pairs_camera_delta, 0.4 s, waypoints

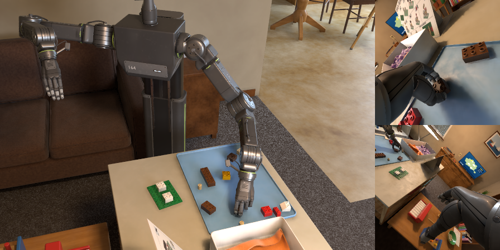R -480 -129 1402, -1 82 57, 37 53 -76, 81, tips 13 -10 103, 18 89 104, 3 90 105, -11 90 102, -24 88 86. L 189 306 1379, -2 82 57, 22 -55 81, 26, tips 13 -21 104, 19 -59 105, 4 -59 104, -8 -33 53, -17 -33 48. Base. Camera 1054, 1 -82 -57

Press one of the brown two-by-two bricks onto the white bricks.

R: position x=+0 y=+0 z=+0 thumb thumb_x=+0 thumb_y=+0 thumb_z=+0 index index_x=+0 index_y=+0 index_z=+0 middle middle_x=+0 middle_y=+0 middle_z=+0 | L: position x=+0 y=+0 z=+0 grip=-15 thumb thumb_x=+3 thumb_y=-29 thumb_z=-12 index index_x=-1 index_y=+17 index_z=-5 middle middle_x=+0 middle_y=+16 middle_z=-6 ring ring_x=+0 ring_y=+0 ring_z=-1 little little_x=+1 little_y=+1 little_z=-2 | base forward=+0 left=+0 turn_left=+0.0
